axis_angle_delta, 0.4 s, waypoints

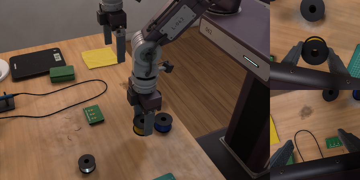R 487 -172 199, 0 0 -100, 0 100 0, 110. L 490 64 77, 0 0 -100, 0 100 0, 57. Camera 732 542 662, -31 -70 -65, -91 40 1

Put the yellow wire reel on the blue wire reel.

right position: 0.0 0.0 0.0
left position: -3.0 -0.9 0.6; gripper: 4.8
